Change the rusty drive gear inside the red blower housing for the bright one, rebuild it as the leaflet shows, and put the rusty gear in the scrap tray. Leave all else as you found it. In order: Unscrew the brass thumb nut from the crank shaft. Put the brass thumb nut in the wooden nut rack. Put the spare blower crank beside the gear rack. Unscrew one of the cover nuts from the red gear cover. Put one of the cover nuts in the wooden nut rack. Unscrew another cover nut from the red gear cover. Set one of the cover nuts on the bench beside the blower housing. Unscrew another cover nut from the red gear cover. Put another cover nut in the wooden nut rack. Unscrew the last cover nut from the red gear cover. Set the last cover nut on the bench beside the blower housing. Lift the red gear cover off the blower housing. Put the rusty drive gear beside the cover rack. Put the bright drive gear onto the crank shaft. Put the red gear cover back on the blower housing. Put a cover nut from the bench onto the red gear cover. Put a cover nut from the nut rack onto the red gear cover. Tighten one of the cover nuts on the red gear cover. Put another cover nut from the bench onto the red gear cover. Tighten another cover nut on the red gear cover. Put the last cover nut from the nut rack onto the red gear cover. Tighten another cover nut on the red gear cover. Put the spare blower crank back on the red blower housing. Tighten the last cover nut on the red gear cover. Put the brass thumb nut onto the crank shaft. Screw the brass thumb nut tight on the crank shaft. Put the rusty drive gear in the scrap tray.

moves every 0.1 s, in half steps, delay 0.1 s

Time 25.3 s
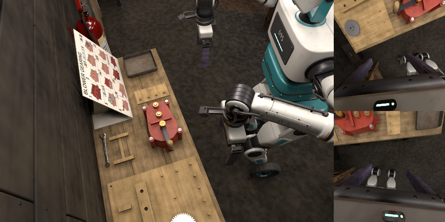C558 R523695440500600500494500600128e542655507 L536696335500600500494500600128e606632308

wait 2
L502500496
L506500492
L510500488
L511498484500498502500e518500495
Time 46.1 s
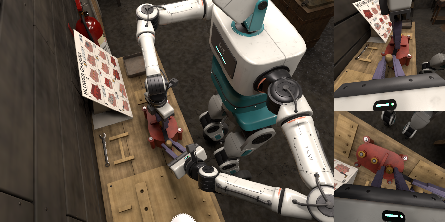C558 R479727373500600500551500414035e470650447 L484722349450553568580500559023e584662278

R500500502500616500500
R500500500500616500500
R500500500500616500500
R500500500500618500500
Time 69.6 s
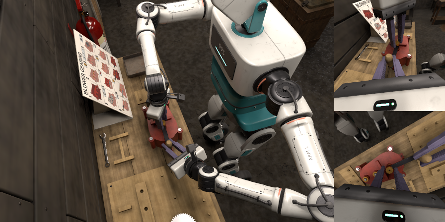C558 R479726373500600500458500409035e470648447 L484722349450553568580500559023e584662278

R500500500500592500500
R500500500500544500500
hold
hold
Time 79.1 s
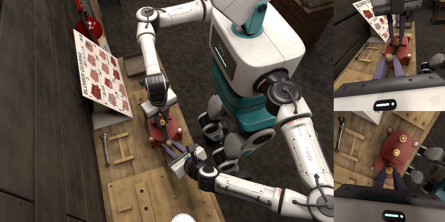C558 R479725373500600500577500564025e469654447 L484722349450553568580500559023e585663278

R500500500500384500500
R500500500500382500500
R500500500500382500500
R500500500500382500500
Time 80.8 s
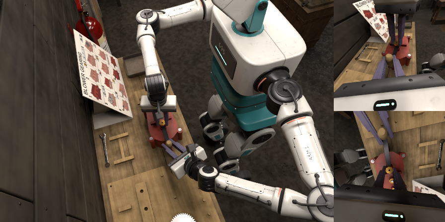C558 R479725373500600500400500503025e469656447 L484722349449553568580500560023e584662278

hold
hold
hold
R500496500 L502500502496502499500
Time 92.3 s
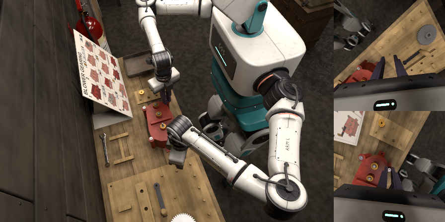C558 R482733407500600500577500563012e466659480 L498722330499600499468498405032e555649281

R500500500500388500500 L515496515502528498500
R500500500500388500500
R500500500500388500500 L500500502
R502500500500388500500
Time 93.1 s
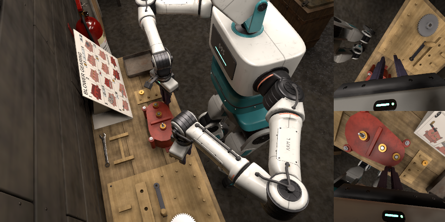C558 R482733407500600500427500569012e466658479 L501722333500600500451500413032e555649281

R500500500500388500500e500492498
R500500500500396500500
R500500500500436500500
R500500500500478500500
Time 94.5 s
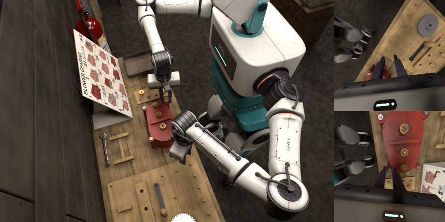C558 R482733406500600500400500494021e466657479 L501722333500600500451500413032e555649281

R500500500500594500500
R500500500500612500500
R500500500500616500500
R500500500500616500500e500496502
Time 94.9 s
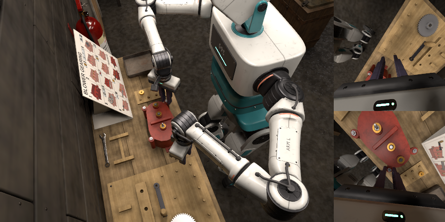C558 R482733406500600500419500559021e466658479 L501722333500600500451500413032e555649281

R500500500500616500500
R500498500500618500500
R500500500500618500500
R500500500500616500500
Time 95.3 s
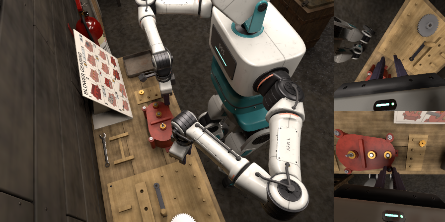C558 R482733407500600500495500600021e466658479 L501722333500600500451500413032e555649281

R500500500500616500500
R500500500500618500500e500498502
R500500500498618500500
R500500500498616500500
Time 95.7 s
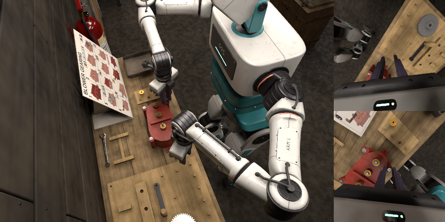C558 R482733407500600500574500567021e466658479 L501721333500600500451500413032e555649281

R500500500500616500500
R500500500500616500500e498500498
R500500500500616500500
R500500500500618500500
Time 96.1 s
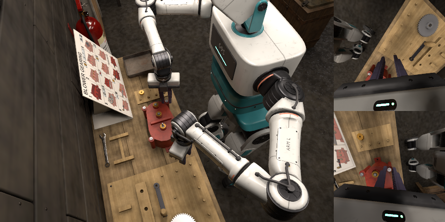C558 R482733406500600500599500486021e466659479 L501722333500600500451500413032e555649281

R500500500500618500500
R500500500500616500500e498496500
R500500500500616500500
R500500500500616500500
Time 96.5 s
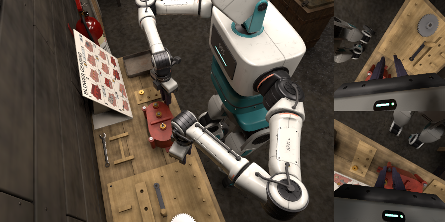C558 R482733407500600500551500414021e466659480 L501722333500600500451500413032e555649281

R500500500500618500500
R500500500500618500500
R500500500500616500500
R500500500502616500500
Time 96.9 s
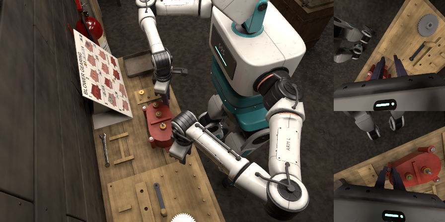C558 R482733407500600500466500406021e466660480 L501721333500600500451500413032e555649281

R500500500502608500500e498496498
R500500500500568500500
R500500500500524500500
hold
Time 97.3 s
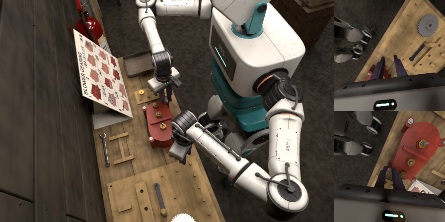C558 R482733406500600500417500444021e466660480 L501722333500600500451500413032e555649281

hold
R500500500500500500479
hold
hold
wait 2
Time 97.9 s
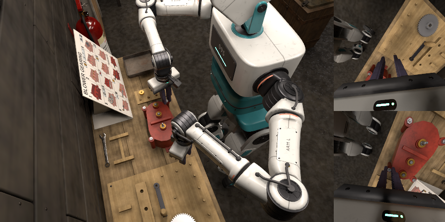C558 R482733407500600500417500445014e466660480 L501721333500600500451500413032e555649281

hold
R500500500500492500500
R500500500500450500500
R500500500500406500500
R500500502500388500500
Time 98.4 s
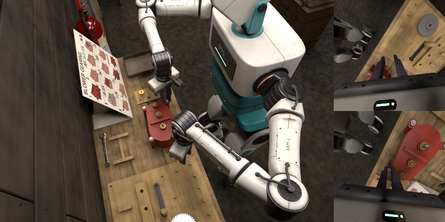C558 R482733407500600500427500432014e466660480 L501722333500600500451500413032e555649281

R500500502500384500500
R500500500500382500500
R500500500500384500500e500492500
R500500500500384500500
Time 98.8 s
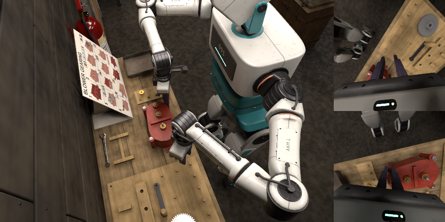C558 R482733407500600500505500400014e466660480 L501722333500600500451500413032e555649281

R500500500500382500500
R500500500500382500500
R500502500500384500500
R500502500500384500500e498494500
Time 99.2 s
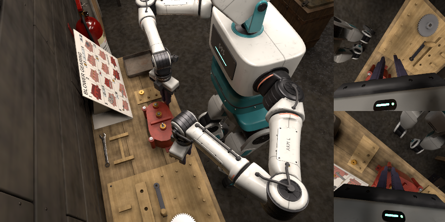C558 R482733407500600500580500440014e466659480 L501722333500600500451500413032e555649281

R500502500500384500500
R500502500500382500500
R500502500500382500500
R502502500500384500500
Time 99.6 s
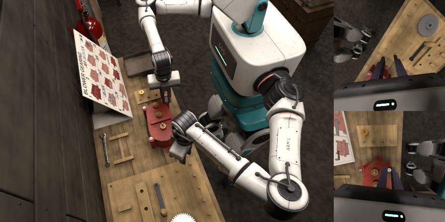C558 R482733407500600500597500524014e466659480 L501722333500600500451500413032e555648281

R502502500500384500500
R502502500500382500500
R502502500500382500500e501490496
R502502500500384500500
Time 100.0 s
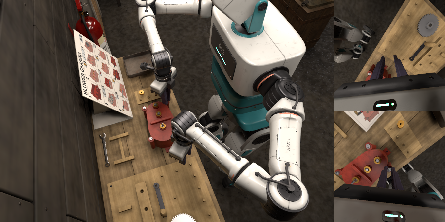C558 R482733407500600500542500591014e466659480 L501722333500600500451500413032e555649281

R502502500500384500500
R502502500500384500500
R502502500502382500500
R502502500502382500500
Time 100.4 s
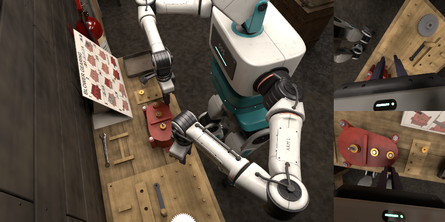C558 R482733407500600500457500590014e466657480 L501722333500600500451500413032e555649281

R502502502500384498500
R502502502500384498500
R502502502502392500500
R502502502502432500500
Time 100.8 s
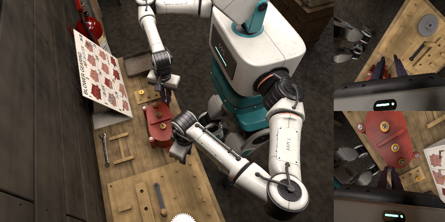C558 R482733406500600500403500524014e466658480 L501722333500600500451500413032e555649281

R500502502500476500500e501494496
R502502502500496500500
hold
R502502502500500500515
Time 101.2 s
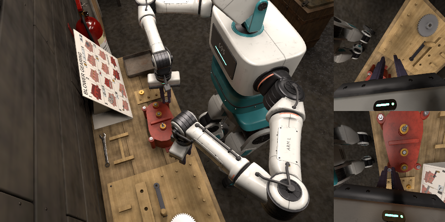C558 R482733406500600500400500493014e466657480 L501721333500600500451500413032e555648281

R502502502500500500507
hold
hold
R498500500502510500500
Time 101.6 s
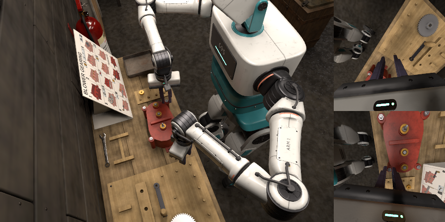C558 R482733407500600500400500493029e466657480 L501722333500600500451500413032e555648281

R498500500502550500500
R500500498500594500500
R500500500498612500500
R500500500500616500500
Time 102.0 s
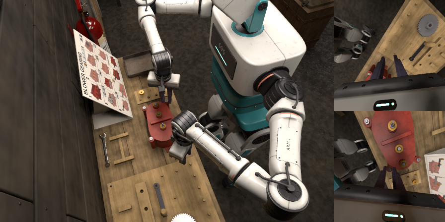C558 R482733407500600500404500530021e466657479 L501722333500600500451500413032e555648281

R500500500500618500500e500496498
R500500500500618500500
R500498500500616500500
R500500500500616500500
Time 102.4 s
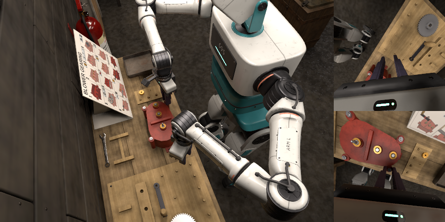C558 R482733407500600500462500593021e466657479 L501722333500600500451500413032e555648281

R500500500500616500500
R500500500500618500500e500500500
R500500500500618500500
R500500500500616500500
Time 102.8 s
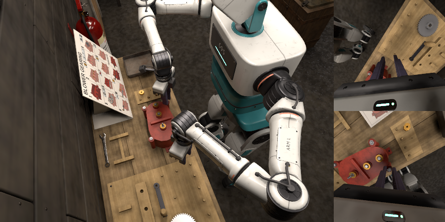C558 R482733407500600500548500588021e466658479 L501721333500600500451500413032e555648281

R500500500498616500500
R500500500500616500500e499500504
R500500500500616500500
R500500498500618500500
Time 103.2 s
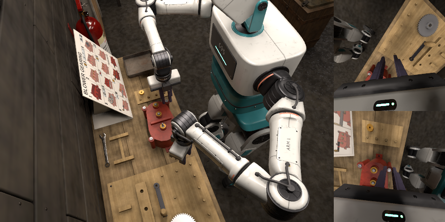C558 R482733407500600500598500519021e466659480 L501722333500600500451500413032e555648281

R500502500500618500500
R500500500500616500500e498498500
R500500500500616502500
R500500500500616500500
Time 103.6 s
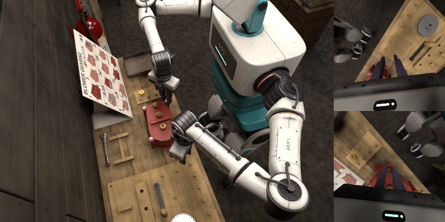C558 R482733407501600500577500436021e466659480 L501722333500600500451500413032e555649281

R500500500500618500500
R500500500500618500500
R500500500500616500500
R500500500500616500500e500500500
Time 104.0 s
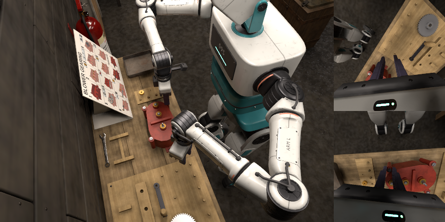C558 R482733407500600500498500400021e466660480 L501721333500600500451500413032e555649281

R500500500502616500500
R500500500502608500500
R500500500500568500500
R500500500500524500500
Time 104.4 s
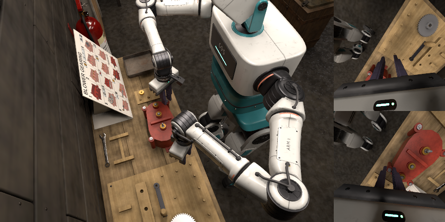C558 R482733407500600500423500436021e466661480 L501722333500600500451500413032e555648281

hold
hold
R500500500500500500479
hold
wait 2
